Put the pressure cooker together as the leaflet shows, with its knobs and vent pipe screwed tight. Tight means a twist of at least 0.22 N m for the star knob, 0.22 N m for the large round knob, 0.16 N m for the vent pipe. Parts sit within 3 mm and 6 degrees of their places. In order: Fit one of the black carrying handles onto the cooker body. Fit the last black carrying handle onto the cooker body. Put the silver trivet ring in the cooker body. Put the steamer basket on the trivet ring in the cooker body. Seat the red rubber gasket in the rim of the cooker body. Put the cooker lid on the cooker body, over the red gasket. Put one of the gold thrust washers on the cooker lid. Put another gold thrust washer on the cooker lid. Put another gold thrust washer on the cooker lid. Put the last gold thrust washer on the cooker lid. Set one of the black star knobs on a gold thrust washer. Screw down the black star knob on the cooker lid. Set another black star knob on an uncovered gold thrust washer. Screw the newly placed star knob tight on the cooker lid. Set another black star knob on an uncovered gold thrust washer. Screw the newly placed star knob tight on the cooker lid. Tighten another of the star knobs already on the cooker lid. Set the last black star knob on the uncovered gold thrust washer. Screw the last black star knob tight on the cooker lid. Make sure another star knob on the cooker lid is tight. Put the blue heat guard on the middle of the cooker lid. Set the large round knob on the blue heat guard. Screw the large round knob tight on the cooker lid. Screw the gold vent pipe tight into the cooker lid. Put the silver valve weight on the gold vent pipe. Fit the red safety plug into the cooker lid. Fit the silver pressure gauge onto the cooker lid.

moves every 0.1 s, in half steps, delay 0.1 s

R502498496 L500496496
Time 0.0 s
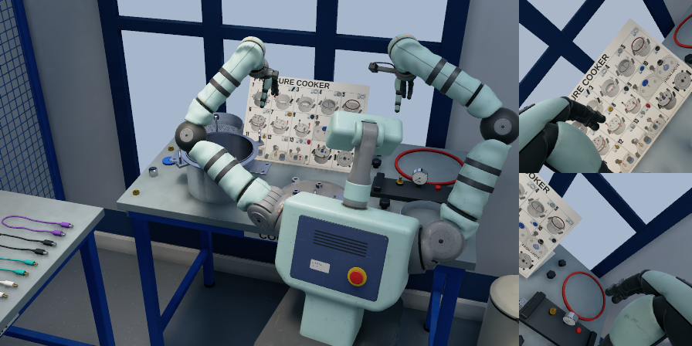C531 R598671628500600500542500591081t513490603i518589604m503590605e644661570 L507689673500600500458500409081t513510603i518411604m503410605e452696627

R500490494 L500490494
R498476492502500500500e494478490 L500476492502500500500e496472484
R498462488e492454476 L498460490e490448470
R496448486e488440468 L496448486e490430460
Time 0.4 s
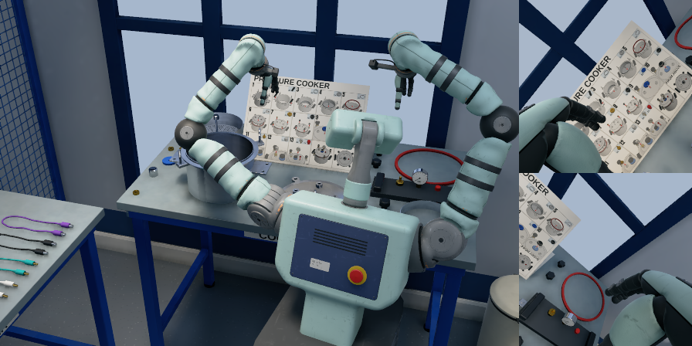C531 R598668627500600500542500591081t513490603i518589604m503590605e643659568 L508685673500600500458500409081t513510603i518411604m503410605e452694625

R498444490502500500500e484442472 L498444488e497420454
R502448496e486446480 L500448496e501422458
R504458502500500500500e492452486 L502456502e499432466
R504460504e492452488 L502460502e499434468
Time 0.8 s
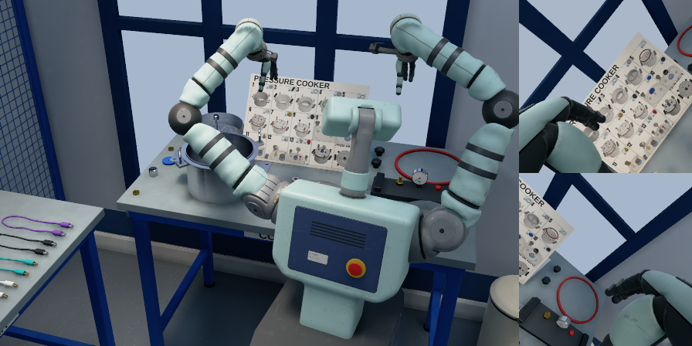C531 R597656625500600501542499591081t513490603i518589604m503590605e640646561 L507674671500600500458500409081t513510603i518411604m503410605e451677615

R502460500e494452488 L502460500502500498500e499434470
R502458496e494452488 L502456498e503432472
R502458498e492454490 L502456496e507432472
R504462500e494458494 L502462498500500500500e507436476
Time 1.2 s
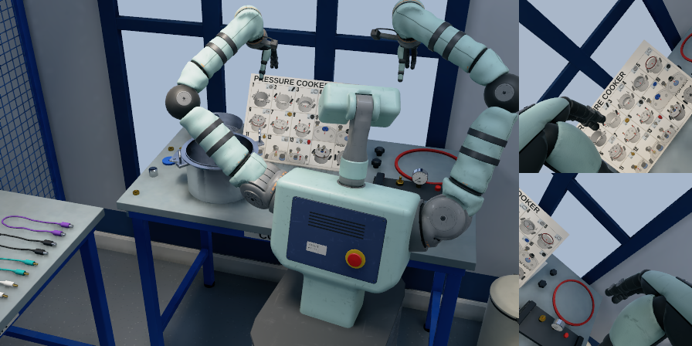C531 R597647626500600501542499591081t513490603i518589604m503590605e638635558 L507665672501600501458501409081t513510603i518411604m503410605e451662608

R506468502e496460496 L504468502e506440482
R506478504498500502500e500462496 L504478504e502446486
R504492504e500480500 L504490502500500500500e502468492
L502496500
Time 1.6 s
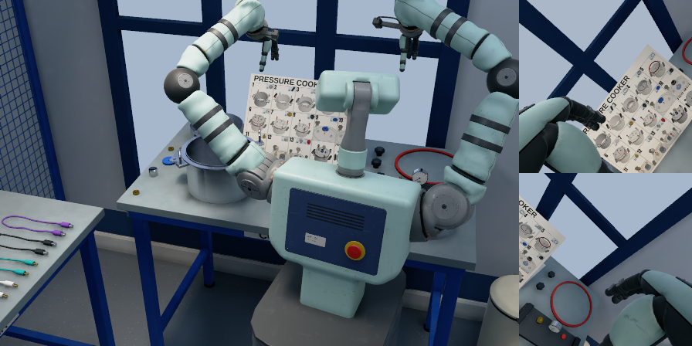C531 R598642627500600500542500591081t513490603i518589604m503590605e637626556 L507659673500600500458500409081t513510603i518411604m503410605e452648603

L500498498500500500500
hold
L502494496
hold
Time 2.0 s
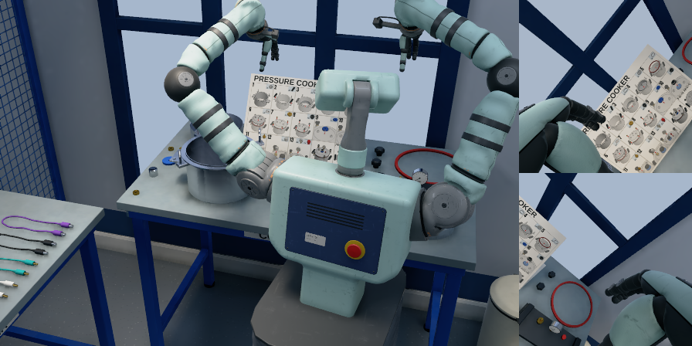C531 R598643628500600500542500591081t513490603i518589604m503590605e637625556 L508660674500600500458500409081t513510603i518411604m503410605e452647603

Lt500502499i500497498m500499499
Lt500509496i500490495m500493497
L500496496t500515491i500485491m500489494
Lt499516490i500483488m500483489
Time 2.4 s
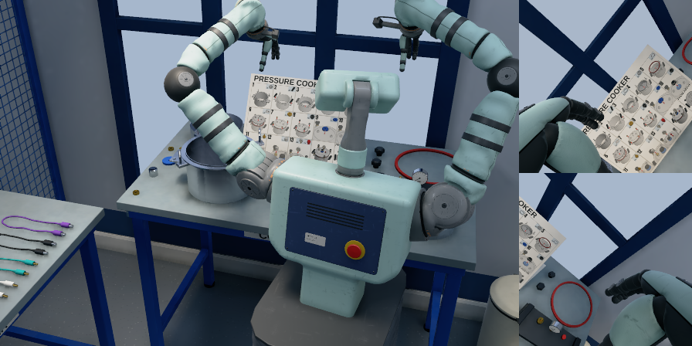C531 R598642627500600500542500591081t513490603i518589604m503590605e637625556 L508660673500600500458500409081t513516601i518405601m503406603e452647603

Lt498512490i500488490m500488491
Lm500491492
hold
Lt501501498m500497497
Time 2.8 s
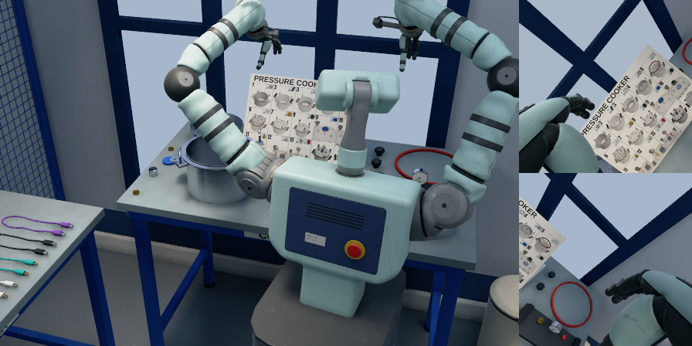C531 R598642628500600500542500591081t513490603i518589604m503590605e637625556 L508660673500600500458500409081t511530590i518391590m503391592e452647603

R502498496 Lt502501499
R514504496e516510506 Lm500499500
R530514497e534520511
R556528498e560536512
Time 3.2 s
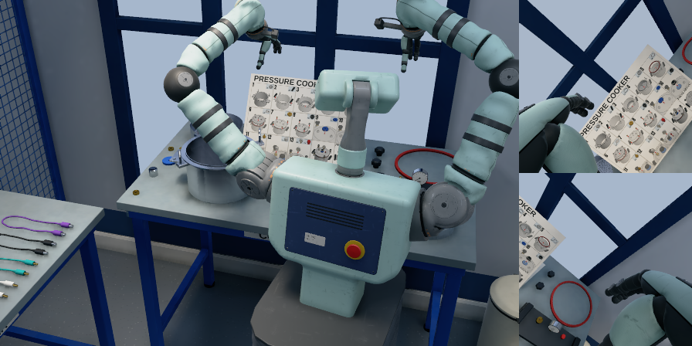C531 R600644628500600500542500591081t513490603i518589604m503590605e639626556 L507660673500600500458500409081t513531589i518390590m503389591e452647603

R580540496e574546502
R594544491e574548486
R596544487
R597540483
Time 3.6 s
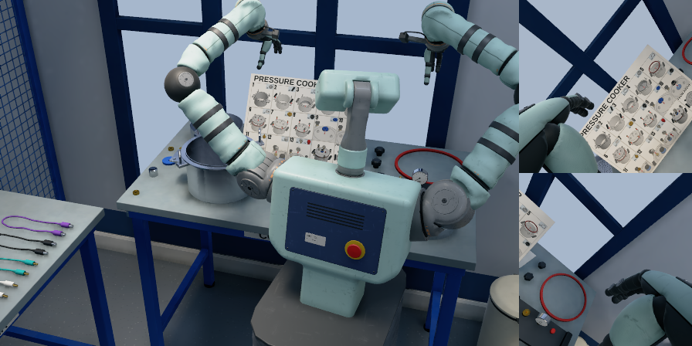C531 R615652627500600500542500591081t513490603i518589604m503590605e654635555 L508660673500600500458500409081t513531589i518390590m503389591e452647603

R595536477
R593538473
R593544471
R589548467
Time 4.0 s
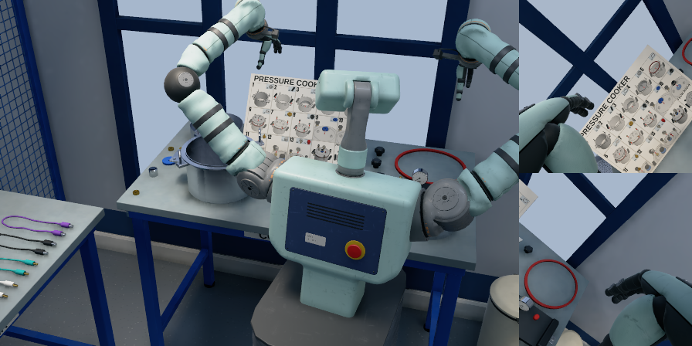C531 R638662622499600500541500591081t513490603i518589604m503590605e668646546 L508660673500600500458500409081t513531589i518390590m503389591e452647603

R583554463
R579558460
R577558460
R579556462
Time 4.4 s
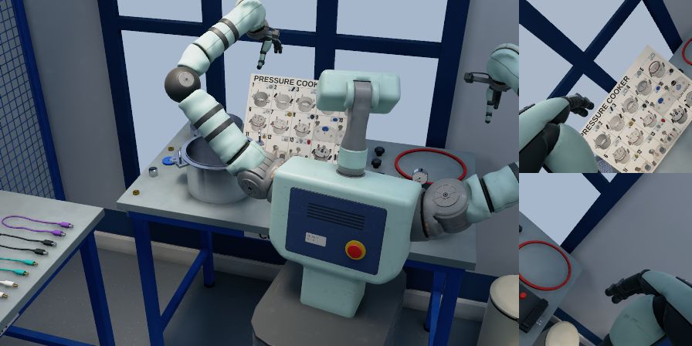C531 R657675615499600500541500591081t513490603i518589604m503590605e676658532 L508660673500600500458500409081t513531589i518390590m503389591e452647603

R581556464
R581554466
R577548468
R561536476
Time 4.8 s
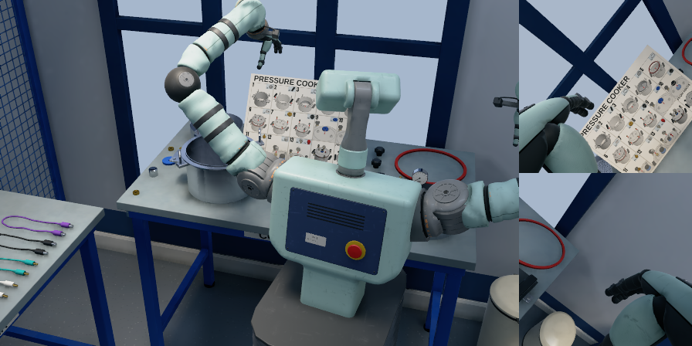C531 R675688607499600500541500591081t513490603i518589604m503590605e679667518 L508660673500600500458500409081t513531589i518390590m503389591e452647603

R540522485500502498500
R518510493
hold
hold
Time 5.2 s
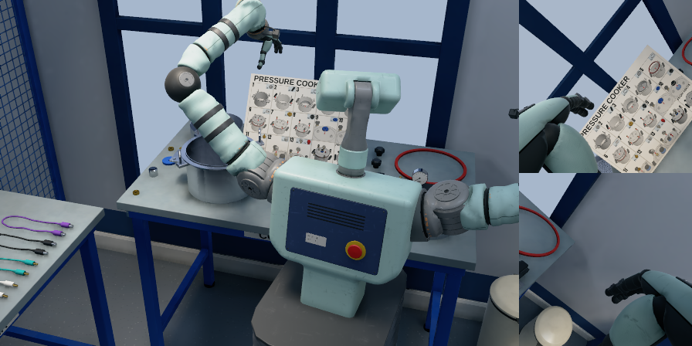C531 R683693605500600500542500591081t513490603i518589604m503590605e678670512 L508659673500600500458500409081t513531589i518390590m503389591e452647603

hold
hold
hold
R498494498
hold
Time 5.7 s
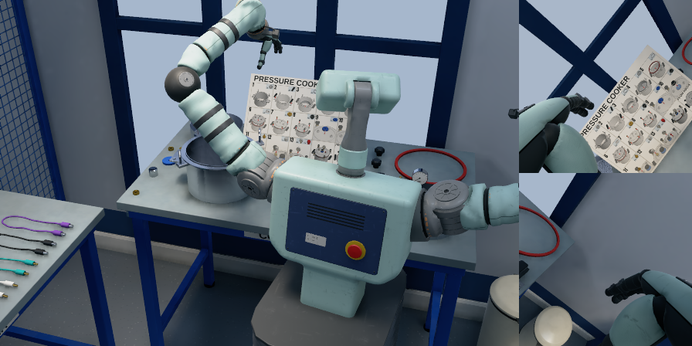C531 R683693605500600500542500591081t513490603i518589604m503590605e678670512 L508660673500600500458500409081t513531589i518390590m503389591e452647603

R498494496
hold
hold
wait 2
L494494500500498496500
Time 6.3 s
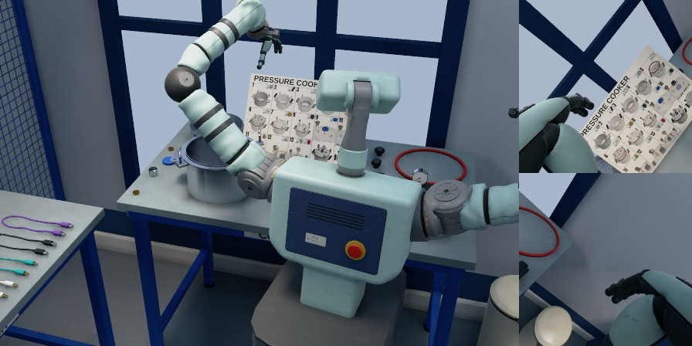C531 R683693604500600500542500591081t513490603i518589604m503590605e678670512 L508660673500600500458500409081t513531589i518390590m503389591e452647603

L486490502500494488500
L476488503501490480500
L470486507499486472500e465544519
L470486511495484464500e463558531
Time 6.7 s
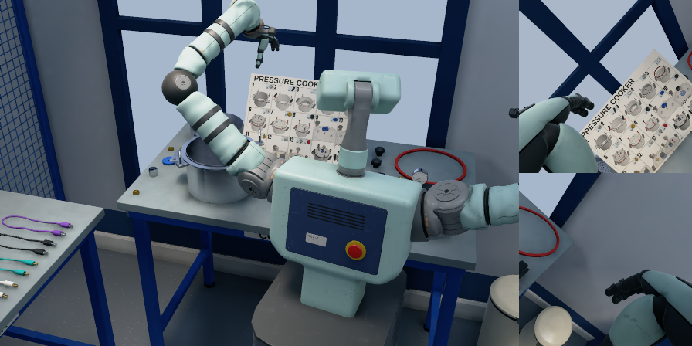C531 R683693604500600500542500591081t513490603i518589604m503590605e678670512 L506658674509600500463504407081t513531589i518390590m503389591e449650604

L475490517493482456500
R498498500 L487496524489484452500
L505500532483488451500e494578568
L533508541477492451500e514578580
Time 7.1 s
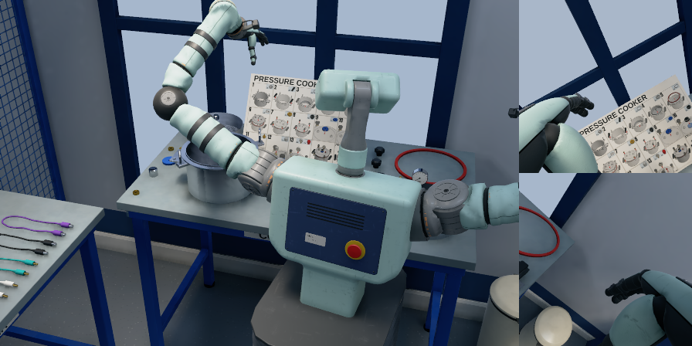C531 R682693604500600500542500591081t513490603i518589604m503590605e678669512 L502656678541591498477509403081t513531589i518390590m503389591e442666613

L568520550473498457500e539578599
L608532557471504467500e571568612
L654542553471510481500e604550617
L697550536472514495500
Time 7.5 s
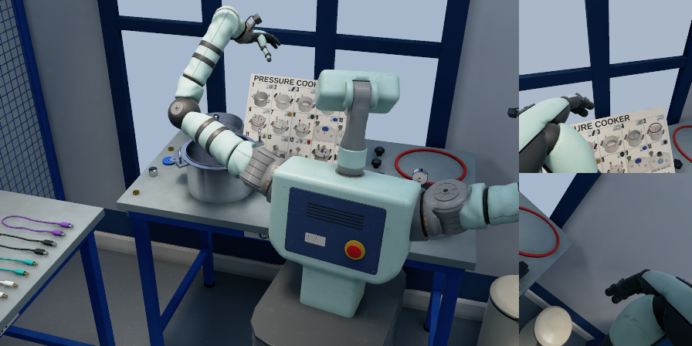C531 R682693605500600500542500591081t513490603i518589604m503590605e678670512 L517660689567572482480495402081t513531589i518390590m503389591e451682634

L726556509480518509500
L739560477489520524500
L738564447501522534500e675472543
L720568423513520540500e668458515
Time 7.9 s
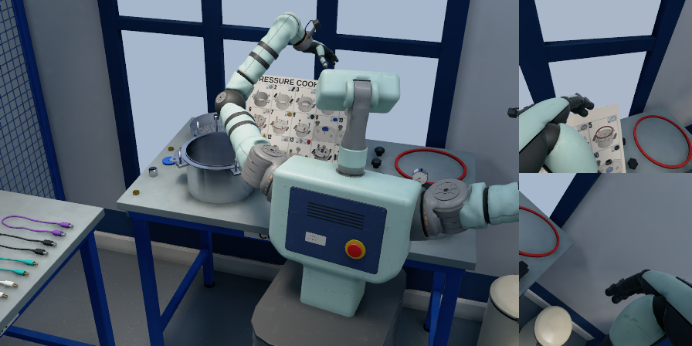C531 R683693605500600500542500591081t513490603i518589604m503590605e678670512 L564673692558572461468476408081t513531589i518390590m503389591e484684655

L693566412523516543500e658456491
L661558409531514541500e649454472
L629552414537514537500e631460460
L600544425539512531500e609470455
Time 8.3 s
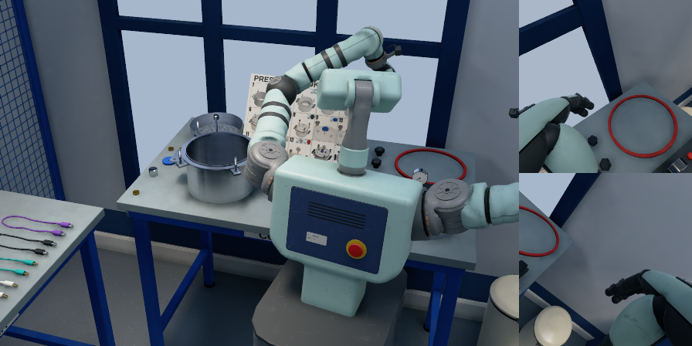C531 R683693604500600500542500591081t513490603i518589604m503590605e678669512 L607688674526591467463478410081t513531589i518390590m503389591e519673653

Re502502504 L574532440537508525500e589472453
L551524456531506519500e569476456
L535512465526504513500e549482463
L519510477518502509500e535498477
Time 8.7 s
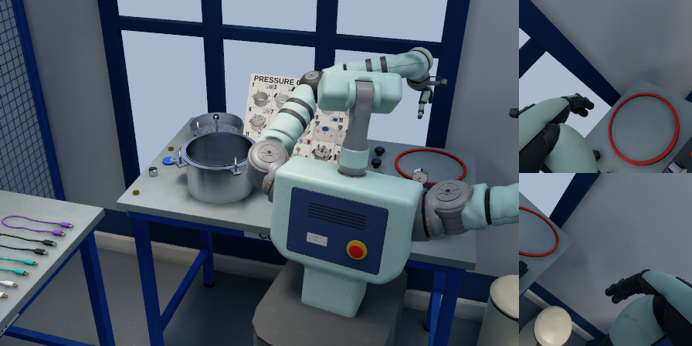C531 R683693605500600500542500591081t513490603i518589604m503590605e678669512 L625696661504600492460494409081t513531589i518390590m503389591e540666643

L506502490e518500489
L500498498502502500500
hold
hold
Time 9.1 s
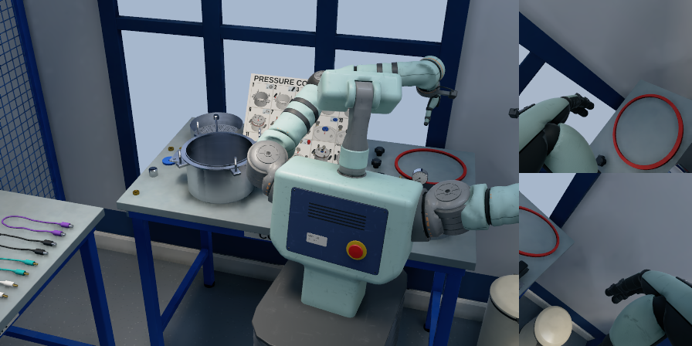C531 R683693605500600500542500591081t513490603i518589604m503590605e678670512 L628698659500600500458500409081t513531589i518390590m503389591e544665640

hold
hold
hold
L494494498
L492494498
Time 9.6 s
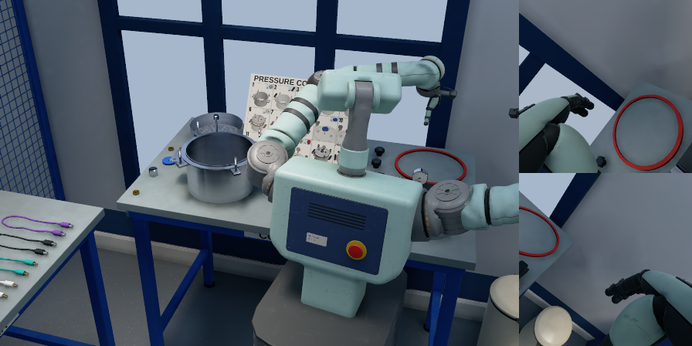C531 R683693604500600500542500591081t513490603i518589604m503590605e678670512 L628698659500600500458500409081t513531589i518390590m503389591e544665640

hold
hold
hold
B499501503
B494507514
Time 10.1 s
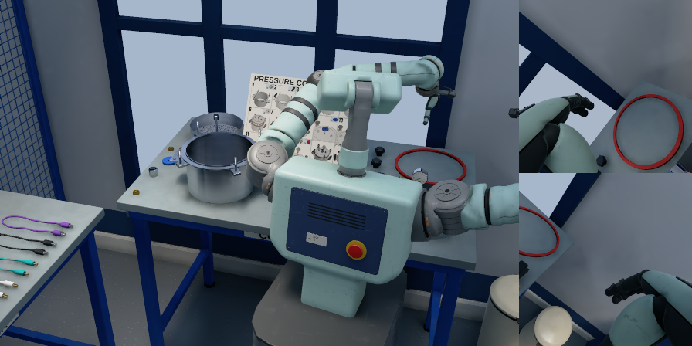C531 R683693605500600500542500591081t513490603i518589604m503590605e678670512 L628698659500600500458500409081t513531589i518390590m503389591e543665640

B487516531
B482522543
B481522544
B485517533
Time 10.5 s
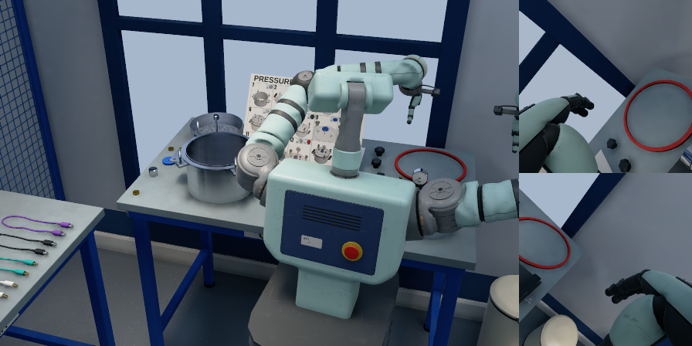C531 R670693614500600500534500594081t513490603i518589604m503590605e672670521 L611698663499600500466500406081t513531589i518390590m503389591e526665638

B493509516
hold
hold
hold
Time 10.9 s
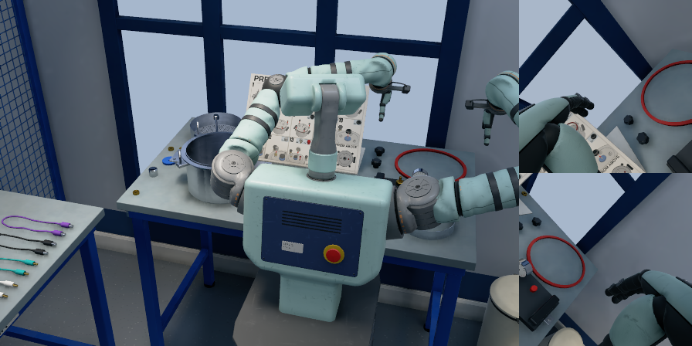C531 R658692619501600500529500596081t513490603i518589604m503590605e667670527 L595697664500600500472500404081t513531589i518390590m503389591e516665634

hold
hold
hold
hold
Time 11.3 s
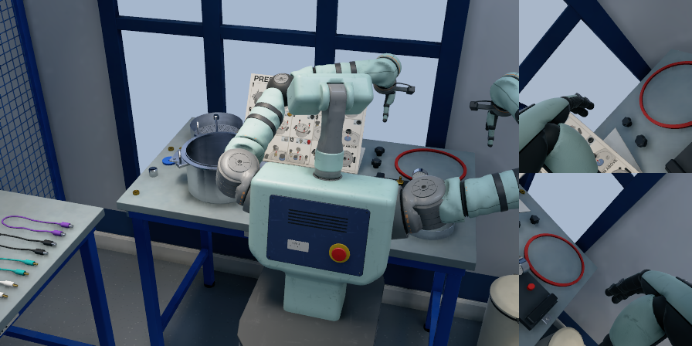C531 R659693619500600500529500596081t513490603i518589604m503590605e668670527 L596698665500600500472500404081t513531589i518390590m503389591e515665634

hold
hold
E498500
E481498
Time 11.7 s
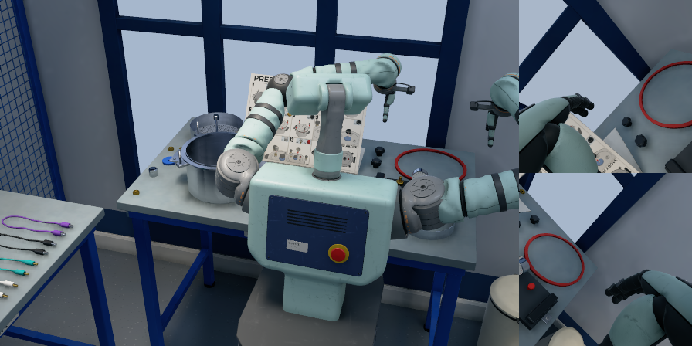C531 R659693619500600500529500596081t513490603i518589604m503590605e668670527 L597698665500600500472500404081t513531589i518390590m503389591e516665634

E452496
E424493
E409492
E417493
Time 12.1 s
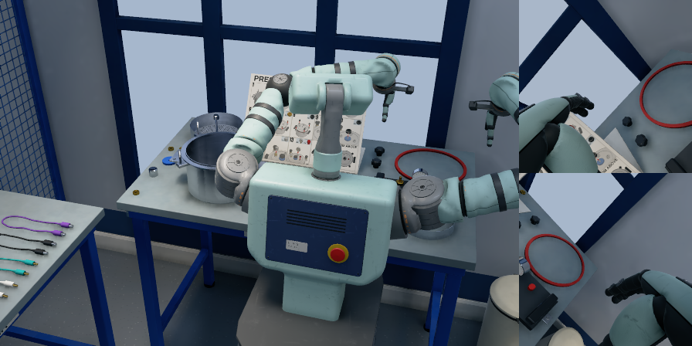C531 R659693619500600500529500596081t513490603i518589604m503590605e668670527 L597698664500600500472500404081t513531589i518390590m503389591e516665634

E444495
hold
hold
hold
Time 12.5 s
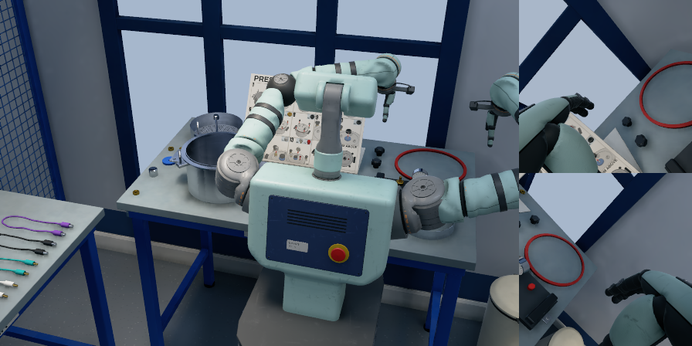C531 R659693619500600500529500596081t513490603i518589604m503590605e668670527 L597698665500600500472500404081t513531589i518390590m503389591e516665634

hold
hold
hold
L498510499t500498502i500502502m500503502
L497528497t500496504i500502501m500502501
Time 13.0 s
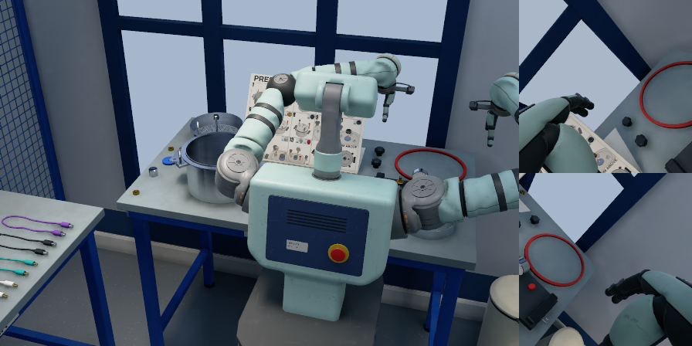C531 R659693619500600500529500596081t513490603i518589604m503590605e668670527 L597698665500600500472500404081t513531589i518390590m503389591e516665634

L495552497t500490507i500508505m500505502
L496574499t500497503i500503503m500503503
L498586501t500494504i500505503m500503502
L498590499t500504497i500499500m500500501
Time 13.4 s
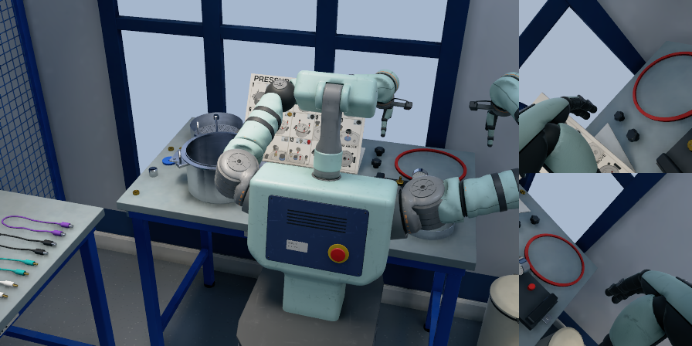C531 R659693619500600500529500596081t513490603i518589604m503590605e668670527 L597712665500600500472500404081t513525595i518395594m503394594e515670637

L497592497t500498500i500503502m500502501
L497592497t500487506i500511505m500507503
L498588499t499500500i500501500m500501500
L498580499t500505497i500495497m500498499
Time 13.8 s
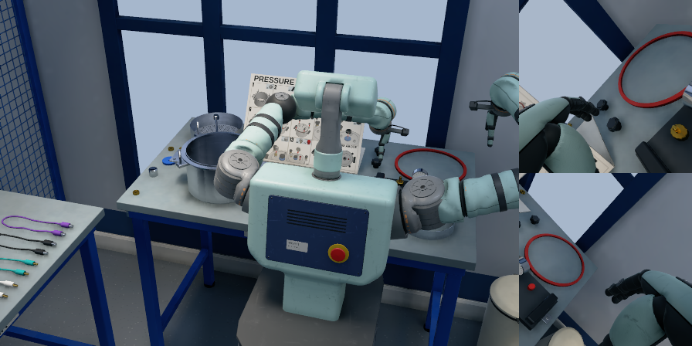C531 R659693619500600500529500596081t513490603i518589604m503590605e668670527 L597733664500600500472500404081t513519598i518402597m503398596e515681640

L498560499
L498536499
L497514497m500499500
L497502497
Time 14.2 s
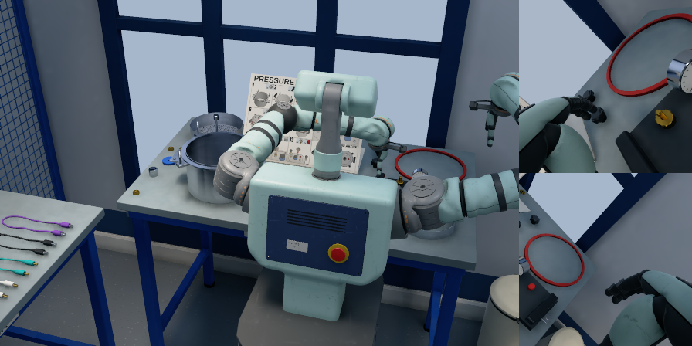C531 R659693619500600500529500596081t513490603i518589604m503590605e668670527 L597745665500600500472500404081t513526593i518395594m503395595e515689641

hold
hold
L498512501
L498528501
L498538501
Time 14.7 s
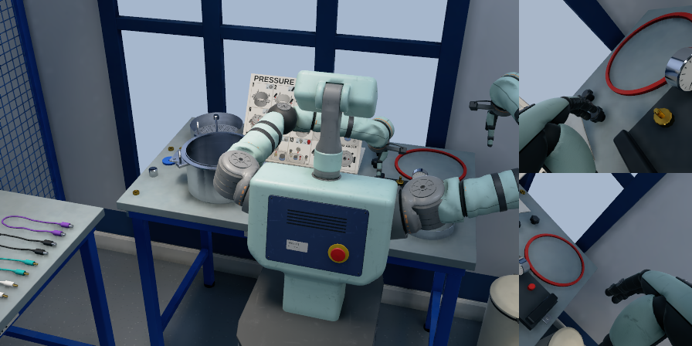C531 R659693619500600500529500596081t513490603i518589604m503590605e668670527 L597747665500600500472500404081t513526593i518395594m503394595e516691641

L496542501
L496534499
L497520497t500500501i500501501m500503502
L497508497t500497503i500503503m500505504
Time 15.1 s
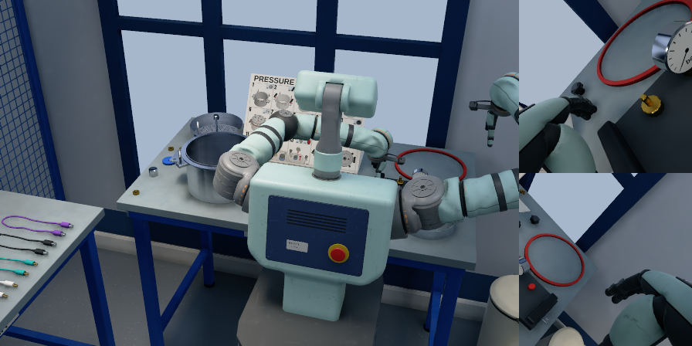C531 R659693619500600500529500596081t513490603i518589604m503590605e668670527 L597756665500600500472500404081t513526593i518395594m503394595e516696641

L498502499i500504503
Lt500497502i500505503m500505503
Lt500497502i500505504m500505504
Lm500505504
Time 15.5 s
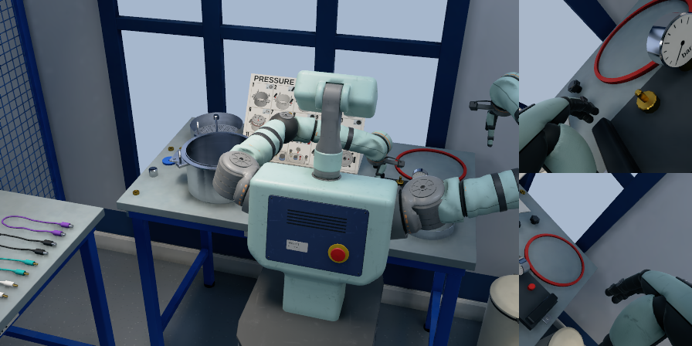C531 R659693619500600500529500596081t513490603i518589604m503590605e668670527 L597757665500600500472500404081t513523596i518399597m503399599e516697641

Lt500497502i500505503m500505503
Lt500497501i500507504m500506503
Lt500496502i500507504m500506503
Lt500497502i500506503m500506502
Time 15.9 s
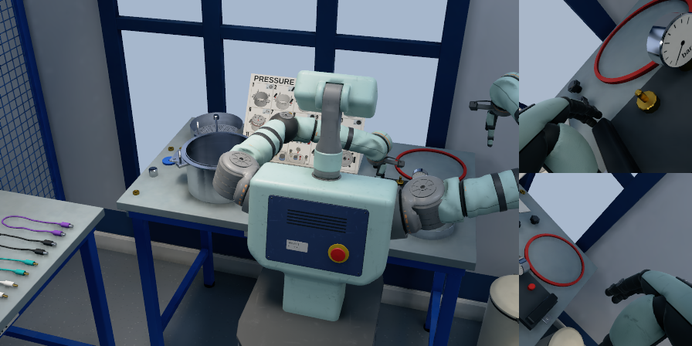C531 R659693619500600500529500596081t513490603i518589604m503590605e668670527 L597757665500600500472500404081t513519599i518405601m503406603e516697641

Lt500497502i500503501m500506501
Lt500496502i500501500m500501500
Lt500496501i500504502m500501501
Lt500491502i500508503m500504501
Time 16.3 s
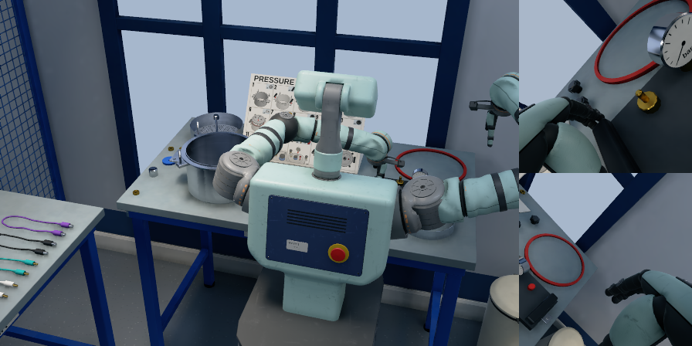C531 R659693619500600500529500596081t513490603i518589604m503590605e668670527 L597757665500600500472500404081t513517600i518409603m503410605e516697641

Lt500488503i500512504m500507501
Li500513504
hold
L498496499
L498482499
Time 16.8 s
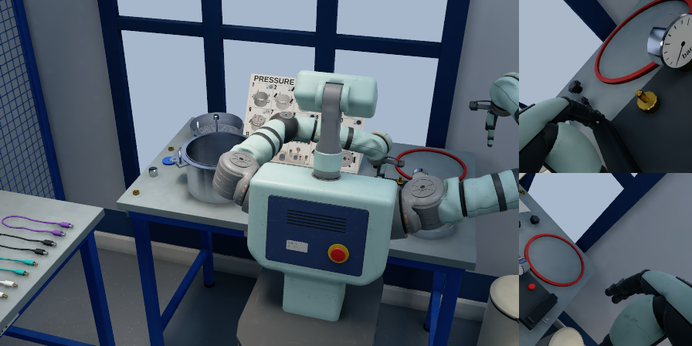C531 R659693619500600500529500596081t513490603i518589604m503590605e668670527 L597757665500600500472500404081t513514601i518409603m503410605e516697641

L496464499
L487448500
L475436499
L453426503e458450512
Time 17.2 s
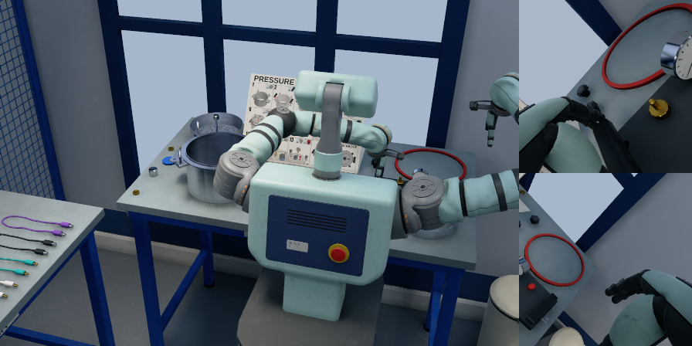C531 R659693619500600500529500596081t513490603i518589604m503590605e668670527 L595749665500600500472500404081t513514601i518409603m503410605e515693641

L435418505
L426412505
L424412505
L423414506
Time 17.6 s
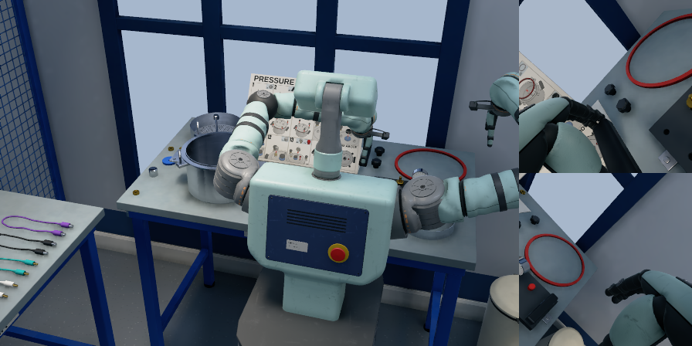C531 R659693619500600500529500596081t513490603i518589604m503590605e668670527 L582732666501600500472501404081t513514601i518409603m503410605e502681644

L421418507
L412426507t499491502
L407434509
L398444509
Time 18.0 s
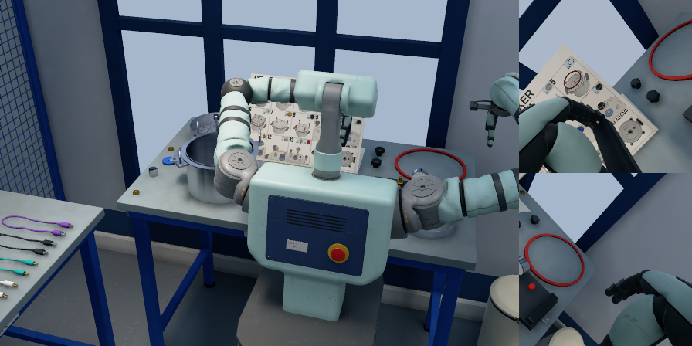C531 R659693619500600500529500596081t513490603i518589604m503590605e668670527 L564715668501600500471501404081t513514601i518409604m503410605e484671643

L394456508
L390470509
L388478510
L386486510
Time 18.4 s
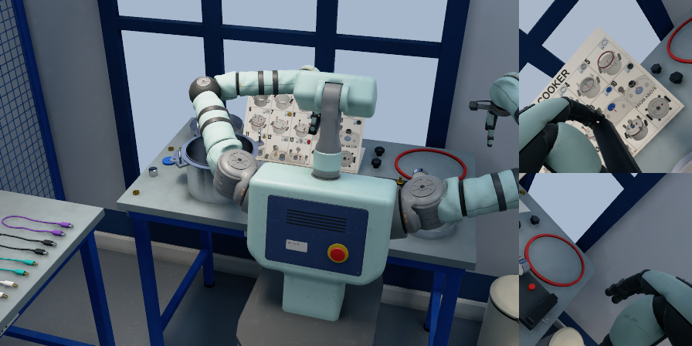C531 R659693619500600500529500596081t513490603i518589604m503590605e668670527 L541707670501600500471501404081t513514601i518409604m503410605e462668638

L386492510500498500500
L386496508
L384496509
L386498510
